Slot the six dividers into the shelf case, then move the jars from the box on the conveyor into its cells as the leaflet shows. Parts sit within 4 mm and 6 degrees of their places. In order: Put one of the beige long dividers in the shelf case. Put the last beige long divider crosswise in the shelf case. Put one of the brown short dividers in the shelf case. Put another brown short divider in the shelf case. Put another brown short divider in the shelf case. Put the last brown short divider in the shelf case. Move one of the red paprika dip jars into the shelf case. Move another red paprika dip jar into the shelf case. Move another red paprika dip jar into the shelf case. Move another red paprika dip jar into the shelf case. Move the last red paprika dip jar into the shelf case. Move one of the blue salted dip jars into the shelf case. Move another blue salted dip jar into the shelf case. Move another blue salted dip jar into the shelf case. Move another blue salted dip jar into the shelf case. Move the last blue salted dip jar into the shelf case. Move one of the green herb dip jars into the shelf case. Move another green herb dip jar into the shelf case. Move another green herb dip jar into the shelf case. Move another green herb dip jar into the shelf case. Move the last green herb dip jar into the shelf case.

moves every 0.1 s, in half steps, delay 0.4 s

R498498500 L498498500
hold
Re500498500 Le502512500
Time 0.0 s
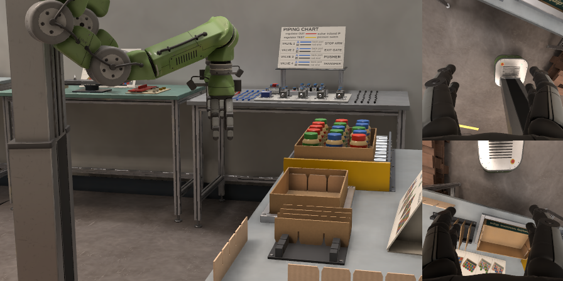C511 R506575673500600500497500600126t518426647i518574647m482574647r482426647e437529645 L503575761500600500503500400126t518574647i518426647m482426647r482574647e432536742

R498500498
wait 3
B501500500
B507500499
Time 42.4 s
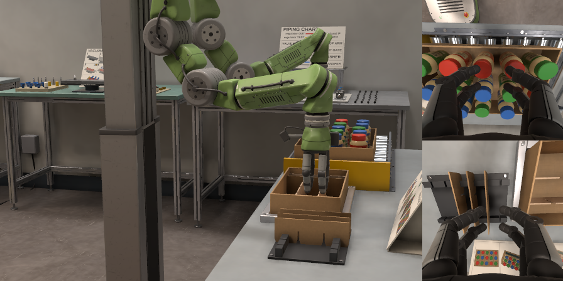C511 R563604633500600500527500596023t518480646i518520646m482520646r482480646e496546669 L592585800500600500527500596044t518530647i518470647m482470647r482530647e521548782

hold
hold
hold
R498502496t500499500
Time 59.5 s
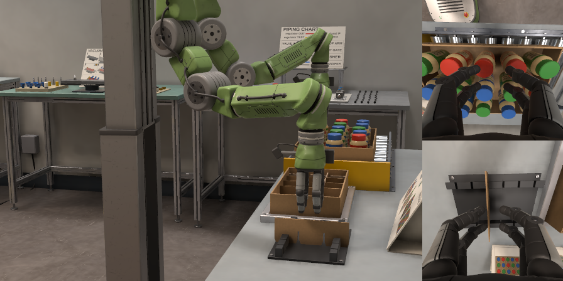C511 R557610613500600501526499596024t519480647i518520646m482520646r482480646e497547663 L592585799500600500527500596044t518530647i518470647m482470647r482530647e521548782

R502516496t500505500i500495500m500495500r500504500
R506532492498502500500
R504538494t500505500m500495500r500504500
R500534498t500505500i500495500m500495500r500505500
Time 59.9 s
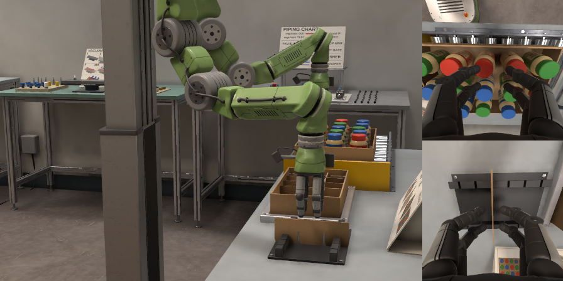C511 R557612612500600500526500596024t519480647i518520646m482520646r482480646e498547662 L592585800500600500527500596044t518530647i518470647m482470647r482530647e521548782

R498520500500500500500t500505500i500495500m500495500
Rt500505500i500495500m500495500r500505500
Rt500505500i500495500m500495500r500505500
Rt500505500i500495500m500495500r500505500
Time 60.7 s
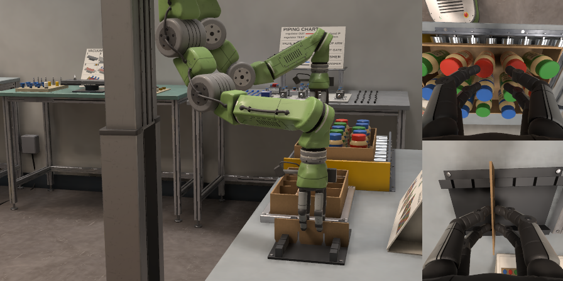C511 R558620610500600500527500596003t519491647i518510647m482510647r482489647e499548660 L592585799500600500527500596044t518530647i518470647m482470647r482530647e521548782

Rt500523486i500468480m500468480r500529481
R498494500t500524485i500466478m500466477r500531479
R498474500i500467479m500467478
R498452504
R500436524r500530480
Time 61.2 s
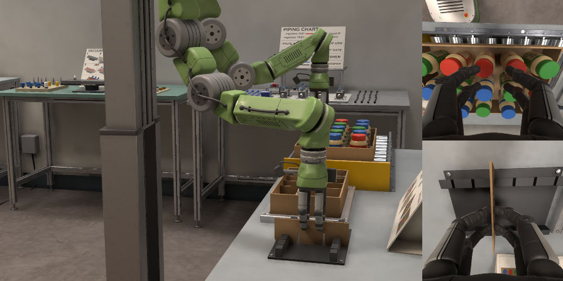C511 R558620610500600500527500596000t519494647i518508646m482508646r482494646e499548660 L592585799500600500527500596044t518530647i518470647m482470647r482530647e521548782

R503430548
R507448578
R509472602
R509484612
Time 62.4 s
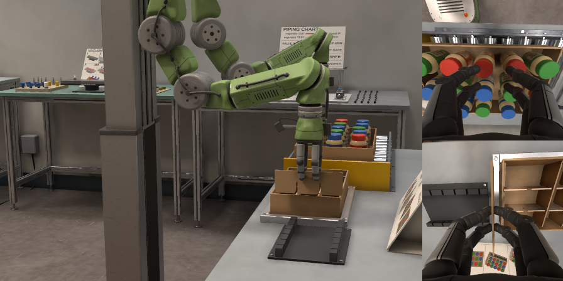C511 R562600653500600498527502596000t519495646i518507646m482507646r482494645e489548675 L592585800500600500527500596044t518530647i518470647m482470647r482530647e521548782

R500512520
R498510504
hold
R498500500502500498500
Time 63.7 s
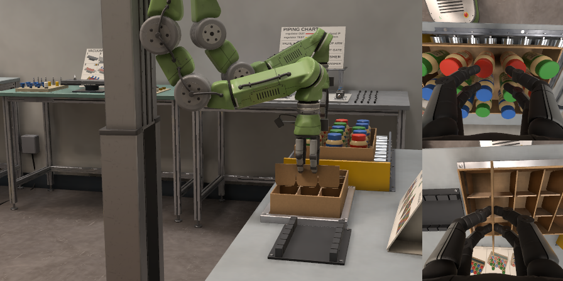C511 R564602674500600500527500596000t519495646i518507646m482507646r482494645e488549677 L592585800500600500527500596044t518530647i518470647m482470647r482530647e521548782

R496542500
R496550500
R498546500
R498536500
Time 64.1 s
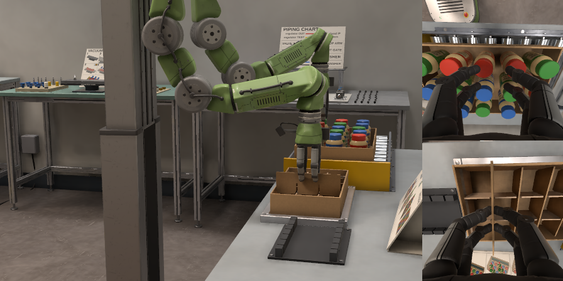C511 R565608673500600500526500596000t519495646i518507646m482507646r482494645e488550677 L592585800500600500527500596044t518530647i518470647m482470647r482530647e521548782

R498520500
R498506500
hold
hold
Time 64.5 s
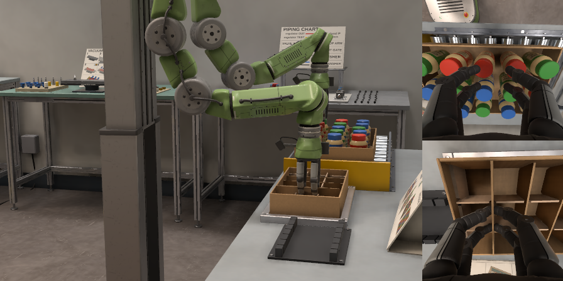C511 R565618673500600500526500596000t519495646i518507646m482507646r482494645e488552677 L592585800500600500527500596044t518530647i518470647m482470647r482530647e521548782

Rt500512494i500482491m500482491r500516492 L508496478
R498502498t500499500i500499500m500499500r500501500 L519494454
Ri500501500m500501500r500499500 L529494432
R498502498498498500500t500499500i500501500m500501500r500499500 L537496418
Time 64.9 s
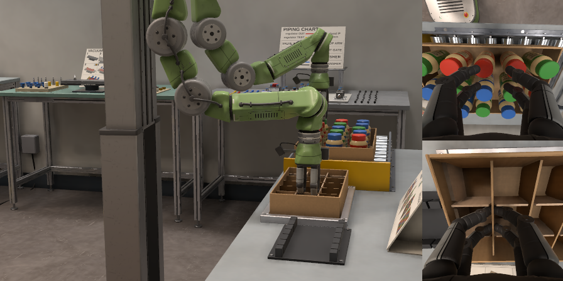C511 R565621673500600500526500596000t519495646i518507646m482507646r482494645e488552677 L592585800500600500527500596044t518530647i518470647m482470647r482530647e521548782

Rt500499499i500502499m500502499r500499499 L541496413
R500498500500500500500t500498500i500502500m500502500r500498500 L539496411
R498478500t500490500i500509500m500509500r500491500 L539494411
R498454498t500489500i500511500m500511500r500486500 L539494413
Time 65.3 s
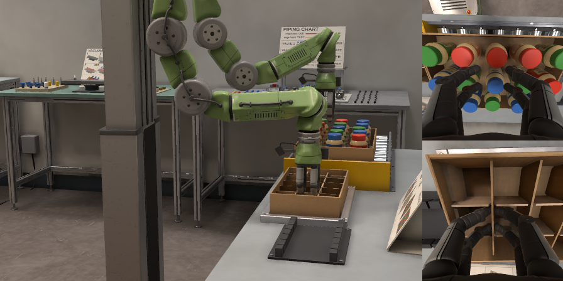C511 R565621673500600500526500596000t519493647i518509647m482509647r482492646e488552677 L597585789500600500527500596044t518530647i518470647m482470647r482530647e524548779

R496436484t500491500i500508500m500508500r500490500 L537494414
R494430466 L535496418
R491448434r500499501 L529502432
R485476406 L521508450
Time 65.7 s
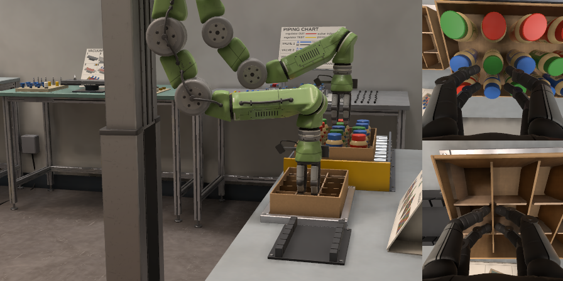C511 R565618673500600499526501597012t519486646i518514646m482514646r482487646e487552677 L607584769499600501527500596044t518530647i518470647m482470647r482530647e532546774

R479492394 L510510472
R473496394 L504510490
R467496396
R461494397 L498500502
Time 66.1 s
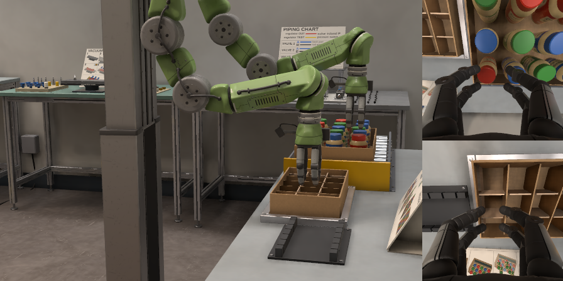C511 R563606662501600500526500597023t519480646i518520646m482520646r482479646e487550676 L614585753499600500527500596044t518530647i518470647m482470647r482530647e540542767

R457494399
R453496401
R447496403e506488478
R443496407
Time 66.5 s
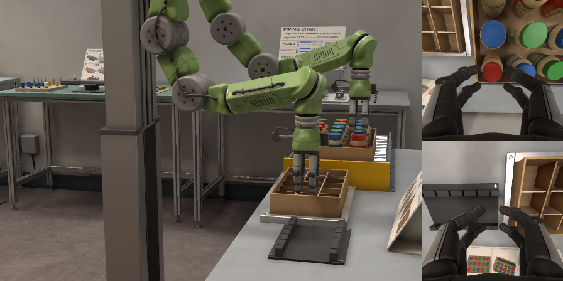C511 R558605639500600500526500597024t519480646i518520646m482520646r482480647e488549674 L615587750500600500527500596044t518530647i518470647m482470647r482530647e542541765

R447496423
R455496439
R469498462
R482498480 L498498502
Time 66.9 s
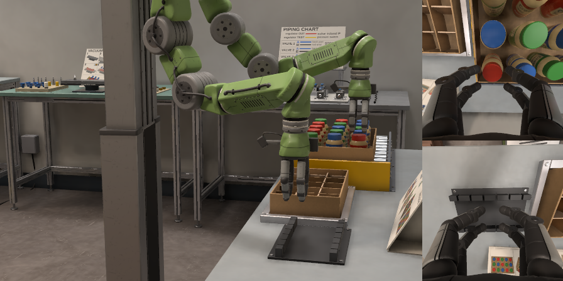C511 R547604618501600500526499597024t519480646i518520646m482520646r482480647e489548669 L615587750500600500527500596044t518530647i518470647m482470647r482530647e541541766

hold
hold
hold
hold
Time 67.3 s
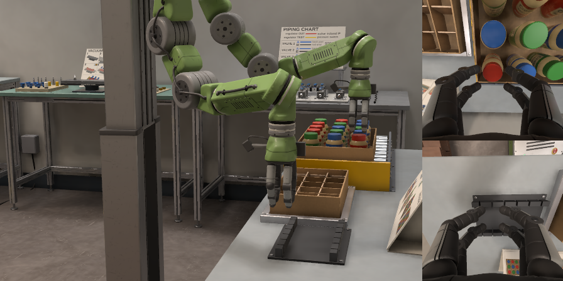C511 R539604606501600500526500597024t519480646i518520646m482520646r482480647e489547666 L615587750500600500527500596044t518530647i518470647m482470647r482530647e541541766

hold
L498500504
hold
R498498500
L498500502
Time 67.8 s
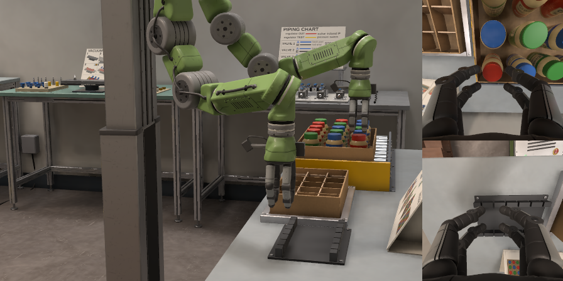C511 R539604606500600499526500597024t519480646i518520646m482520646r482480647e489547665 L615587750500600500527500596044t518530647i518470647m482470647r482530647e541541765

hold
L498502502t500497500i500503500m500503500r500497500
L498514500t500494500i500505500m500505500r500495500
L498528500
L498534500t500494500i500505500m500505500r500495500
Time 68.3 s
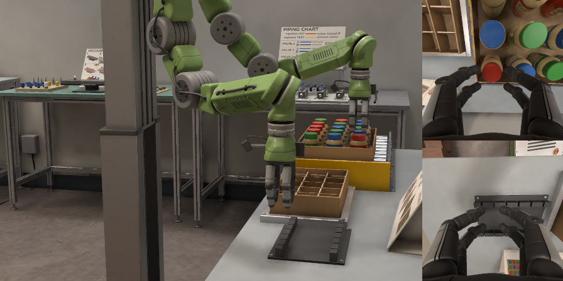C511 R539604606500600499526500597024t519480646i518520646m482520646r482480647e489547665 L615587750500600500527500596044t518530647i518470647m482470647r482530647e541541766

L498530502t500494500i500505500m500505500r500495500
L496516502t500494500i500505500m500505500r500495500
L498504502t500497500i500505500m500499500r500495500
Lt500500499i500499500m500499500r500499500
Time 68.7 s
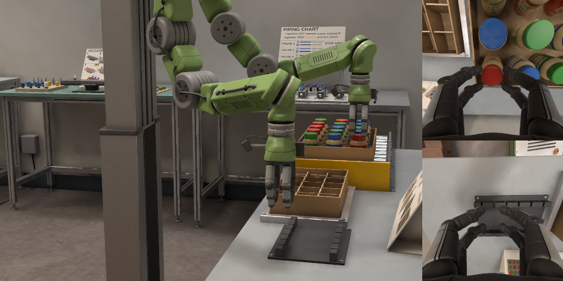C511 R539604606500600499526500597024t519480646i518520646m482520646r482480647e489547665 L615591750500600500527500596034t518524647i518475646m482475646r482525646e541542766

Lt500490496i500513496m500514496r500487496
Lt500482492i500524490m500527490r500477490
Lt500481493i500526489m500528489r500475489
L498496502t500482493i500525489
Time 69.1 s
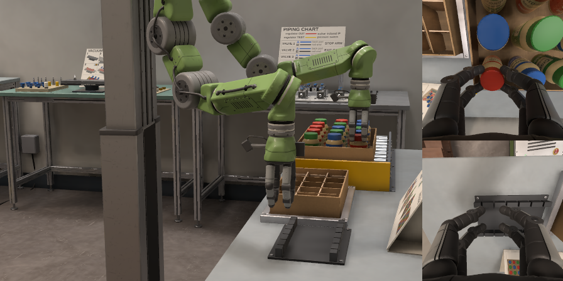C511 R539604606500600499526500597024t519480646i518520646m482520646r482480647e489547665 L615594750500600500527500596026t519520647i518478647m482476647r482521647e540543766

L498478502i500525489m500526489r500475489
L498454500t499482492i500526488m500527488
L498426498t499480491i500529486m500530486r500471486
L494410492t499478489i500532484m500533483r500468484
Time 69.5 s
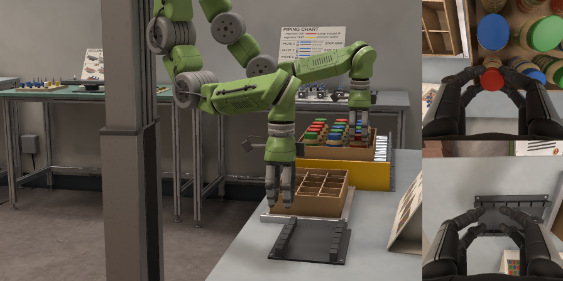C511 R539604606500600499526500597024t519480646i518520646m482520646r482480647e489547665 L615595750500600500527500596021t519517646i518480646m482479646r482519646e540543766

L484426470t499477489i500533483m500534482r500467483
L475458446m500534483
L465484422
L459500407
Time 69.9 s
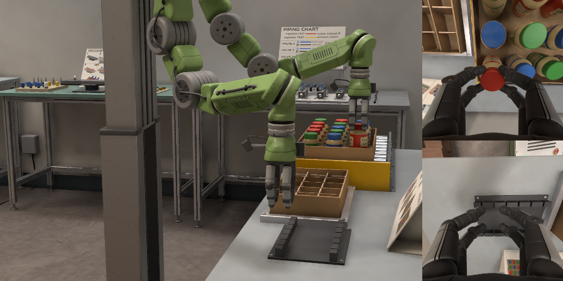C511 R539604606500600499526501597024t519480646i518520646m482520646r482480647e489547665 L615583750501600500527500596020t519517646i518481646m482480646r482519646e541541766

L457508405
L457510405
L455512405
L455512407
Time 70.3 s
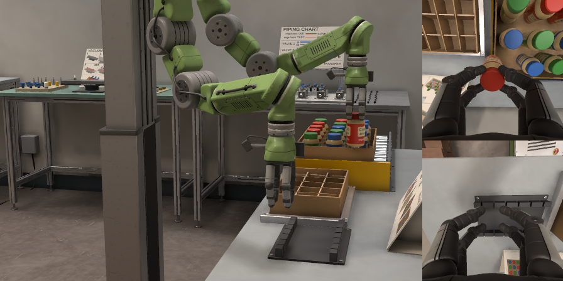C511 R539604606500600499526501597024t519480646i518520646m482520646r482480647e489547665 L610576739500600500527500596020t519517646i518481646m482480646r482519646e541540761

L455512407
L455512407
L457512407
L457512405
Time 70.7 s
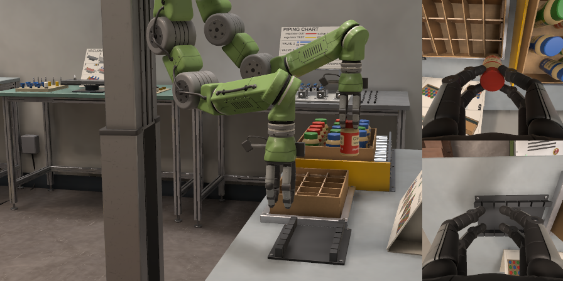C511 R539604606500600499526501597024t519480646i518520646m482520646r482480647e489547665 L601579717500600501527499596020t520517646i518481646m482480646r482519646e537541753

L457512407
L457512407
L457512407498498500500
L457510411
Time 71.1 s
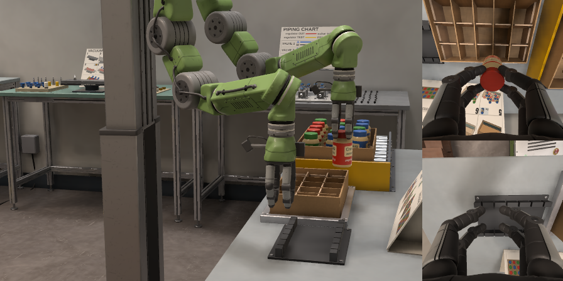C511 R539604606500600499526501597024t519480646i518520646m482520646r482480647e489547665 L592582696500600501527499596020t520517646i518481646m482480646r482519646e534540743

L465514428
L475518446
L486518470
L494512492
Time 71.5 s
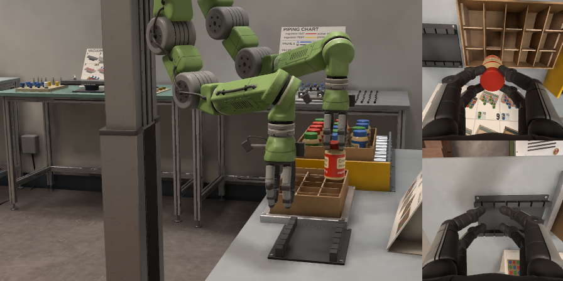C511 R539604606500600499526501597024t519480646i518520646m482520646r482480647e489547665 L581586673500600501526499596020t520517646i518481646m482480646r482519646e533535732

R498498504 L498506502
hold
Lt498478490i501532483m501534483r501468483
Li501532483m501534483r501468483
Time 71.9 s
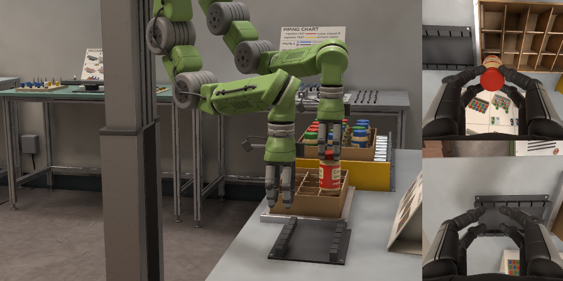C511 R539604605500600500526500597024t519480646i518520646m482520646r482480647e489547665 L577590662500600501526499597020t520517646i518481646m482480646r482519646e532530725

Li501532483m501534483r501468483
Li501532484m501534483r501468483
L498504504i501532484m501534483r501468483
L498516508i501532484m501534483r501468483
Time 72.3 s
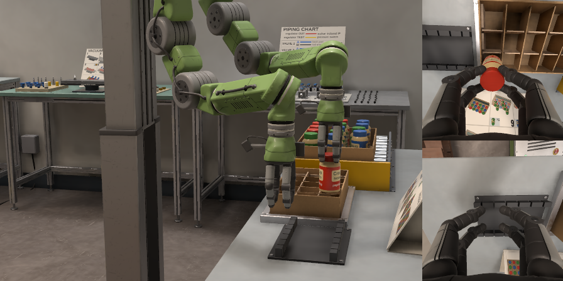C511 R539604606500600499526500597024t519480646i518520646m482520646r482480647e489547666 L577591662500600500526500596020t519517646i518481646m482480646r482519646e532530725

L498526508i501532484m501534483r501468484
L496530504i502532484m501534483r501468484
L498536502i502532484m502534483r502468483
L498548502i502532484m502534483r502468483
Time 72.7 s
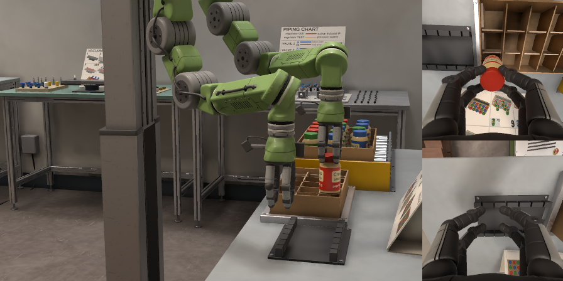C511 R539604606500600500526500597024t519480646i518520646m482520646r482480647e489547666 L577592662500600500526500596020t519517646i518481646m482480646r482519646e532530725

L498550502i502532484m502534483r502468483
L498550504i502532484m502534483r502468484
L498534502i502532484m502534483r502468484
L498514504i502532484m502534483r502468483
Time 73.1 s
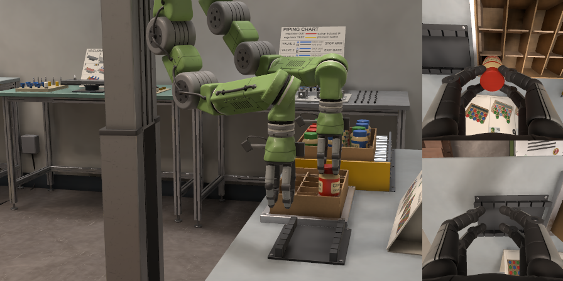C511 R539604606500600499526500597024t519480646i518520646m482520646r482480647e489547666 L577601663500600501526500596020t519517646i518481646m482480646r482519646e532530725

Li502532484m502534483r502468483
Li502532484m502534483r502468483
Li502532484m502534483r502468483
L498498502t499488495i501517493m501518493r501482493
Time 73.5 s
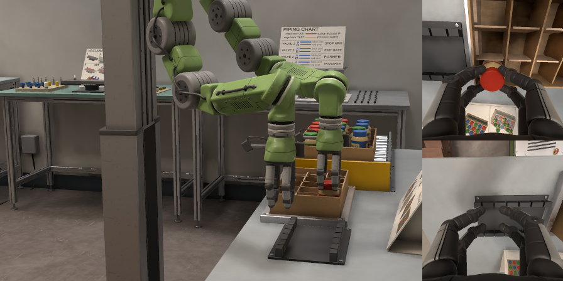C511 R539604606500600499526500597024t519480646i518520646m482520646r482480647e489547666 L577610663500600501526499596020t519517646i518481646m482480646r482519646e533528724

L498500502t500501500i500501500m500501500r500499500
Li500499500m500499500r500501500
L498500502500502500500t500501500i500499500m500499500r500501500
Lt500501500i500498500m500499500r500501500
Lt500502500i500498500m500498500r500502500
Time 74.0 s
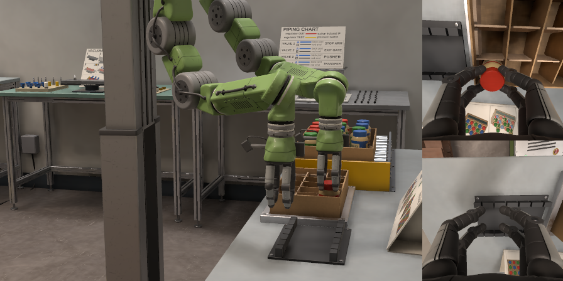C511 R539604606500600499526500597024t519480646i518520646m482520646r482480647e489547666 L577610663500600500526500596020t519517646i518481646m482480646r482519646e533528724

L498488504t499510500i500491500m500491500r500509500
L498466506t499512500i500490500m500489500r500510500
L500448522t499509500i500494500m500493500r500507500
L499442554t500502500m500499500r500502500
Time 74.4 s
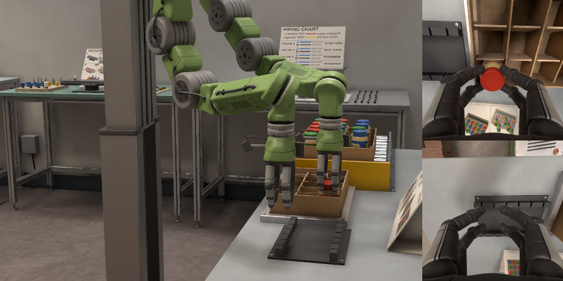C511 R539604606500600499526500597024t519480646i518520646m482520646r482480647e489547665 L577610663500600500527500596025t520520646i518478646m482477646r482522646e533528723

L503450584
L505468604
L507482612
L506486614
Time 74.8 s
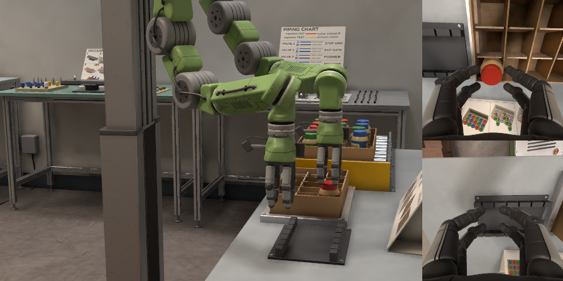C511 R539604605500600500526500597024t519480646i518520646m482520646r482480647e489547665 L577604664500600500527500596045t519531646i518470646m482468646r482530646e531532727

L506486614
L506486614
L506484614
L504484614
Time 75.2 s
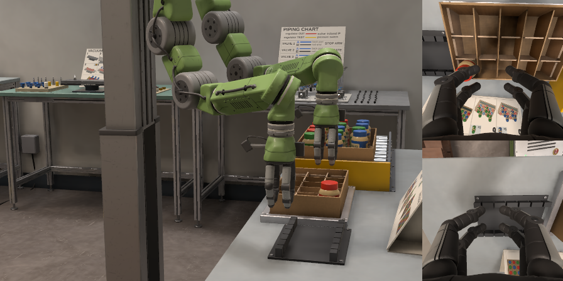C511 R539604606500600500526500597024t519480646i518520646m482520646r482480647e489547665 L578596684501600499527501596044t519530646i518470646m482469646r482530646e526543742

L506486614
L506486614
L506486614
L506486614
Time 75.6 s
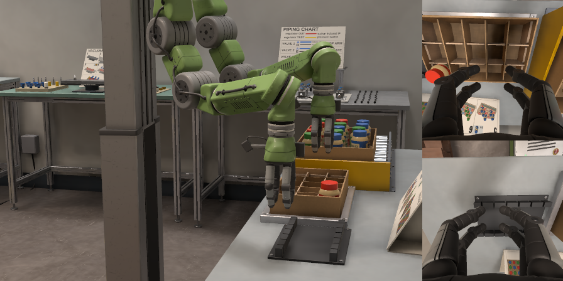C511 R539604606500600500526500597024t519480646i518520646m482520646r482480647e489547665 L580593709500600499527501596044t519530646i518470646m482469646r482530646e521549756

L506486616
L506486614e482484528
L506486614e484474526
L504486614e488472522
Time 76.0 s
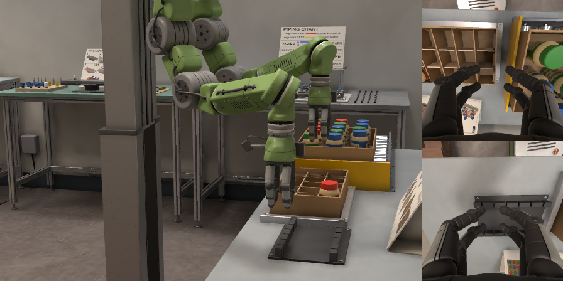C511 R539604606500600500526500597024t519480646i518520646m482520646r482480647e489547665 L581589733500600499527501596044t519530646i518470646m482470646r482530646e515551766

L505490606e494480518
L505496590
L503504564
L502512536
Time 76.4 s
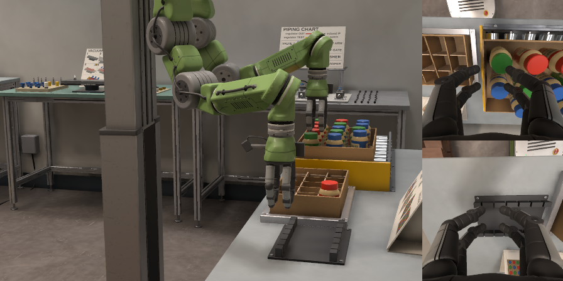C511 R539604606500600500526500597024t519480646i518520646m482520646r482480647e489547665 L583586757500600499527501596044t519530646i518470646m482470646r482530646e511549772

L500510514
hold
hold
L496516504t500498500i500502500m500502500r500498500
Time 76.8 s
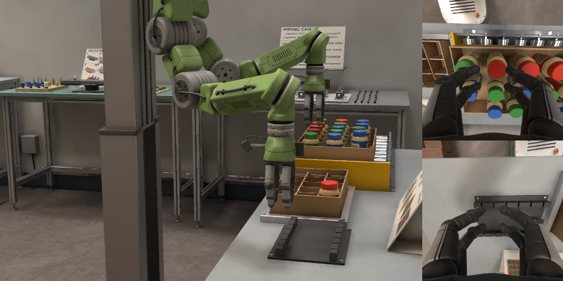C511 R539604606500600499526500597024t519480646i518520646m482520646r482480647e489547665 L584585776500600499527501596044t519530646i518470646m482470646r482530646e511546775

L496532506t500496500i500504500m500505500r500496500
L498536504t500496500r500496500
L498532502500498498500t500496500i500504500m500505500r500496500
L498518502t500496500i500504500m500504500r500496500
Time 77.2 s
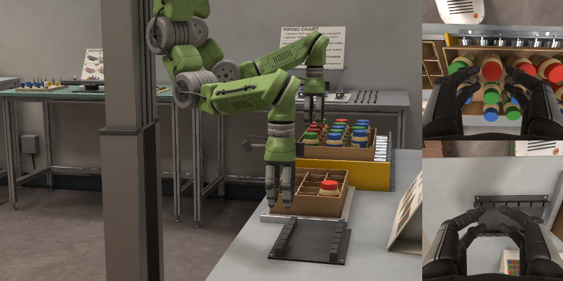C511 R539604606500600499526501597024t519480646i518520646m482520646r482480647e489547665 L584587778500600500527500596044t519530646i518470646m482470646r482530646e511546775

Lt500496500i500504500m500505500r500496500
Lt500496500i500504500m500499500r500496500
Lt500496500i500504500r500496500
Lt500496500i500501500r500496500
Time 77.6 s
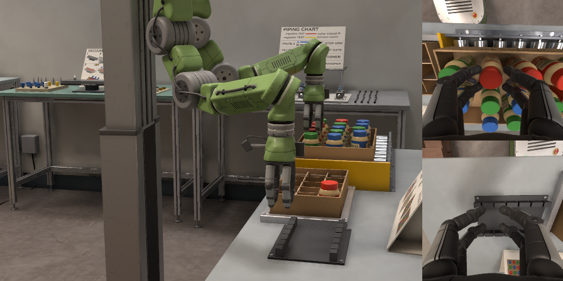C511 R539604606500600499526501597024t519480646i518520646m482520646r482480647e489547665 L584594778500600500527500596036t519526646i518473646m482474646r482526646e509549775

Lt500496500i500499500r500496500
Lt499500500i500501500m500501500r500499500
Lt500492497i500516495m500515496r500488496
Lt500484493i500529489m500527490r500476490
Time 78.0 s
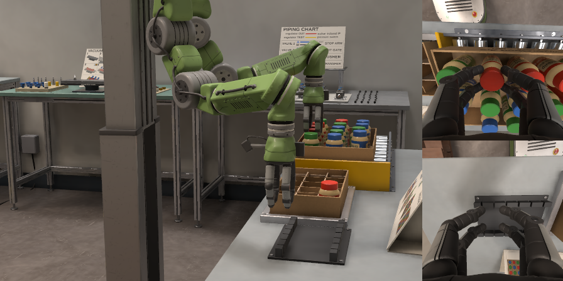C511 R539604606500600499526500597024t519480646i518520646m482520646r482480647e489547665 L584595778501600500526500596028t519521646i518477646m482475646r482522646e509549775

L498496500r500476490
L498478500t500484493i500524490m500522491
L498454500m500521492r500476489
L498428502t499483493i500525489m500523491r500474488
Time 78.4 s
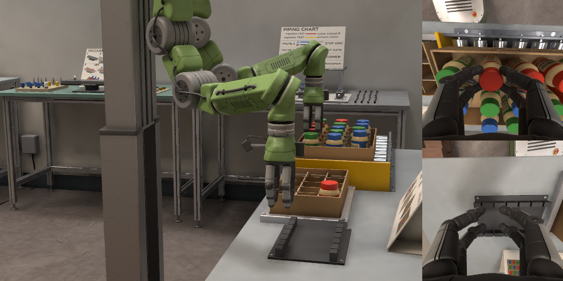C511 R539604606500600499526501597024t519480646i518520646m482520646r482480647e489547665 L584595778500600500526500596027t518519646i518476647m482474646r482520646e509549775

L498406500t499484493e514444500
L496400488t499482492i500528487m500526489r500471486e508424498
L488412472t499480491i500531485m500530487r500468484e498422496
L479442444t499479490i500532484m500531486r500467483e484442492
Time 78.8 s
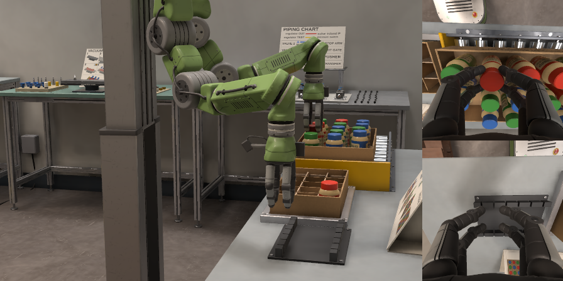C511 R539604606500600499526501597024t519480646i518520646m482520646r482480647e489547665 L584590778501600500526500596021t519517645i518480646m482478646r482519646e509548775

L469472418e476464490
L465490406m500531485e474478490
L463498402e480486492
L463506402e486492492
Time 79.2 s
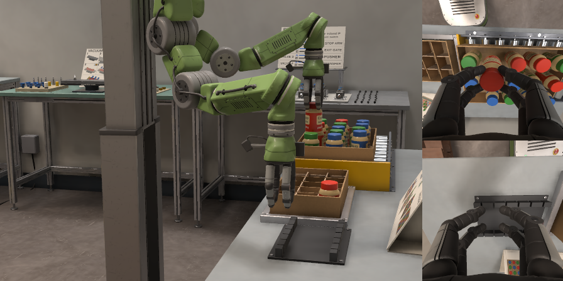C511 R539604606500600499526501597024t519480646i518520646m482520646r482480647e489547665 L583571775501600500526500596020t519516645i518480646m482478646r482519646e510534775

L465512402e494502490
L465518404e498506490
L463522404e504508486
L463526404
